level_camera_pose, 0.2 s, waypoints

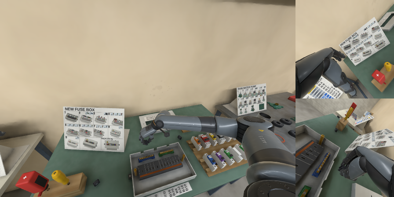R -7 601 374, 1 100 0, -99 1 -14, 8, tips 17 35 123, 25 59 125, 6 59 124, -13 42 57. L -545 304 165, 0 100 0, -1 0 -100, 96, tips 17 13 122, 29 -106 123, 6 -107 125, -18 -107 121. Base. Head -14 34. Camera 1527, 0 56 83, 100 0 0
R498650344501600500401501486008t500500500i500500500m500500500r500500500 L364576291500600500499500400096t500500500i500500500m500500500r500500500 B500500500 E500500

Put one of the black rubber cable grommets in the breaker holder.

R500649343501600500400501501000t502519493i499490496m500491496r500499500
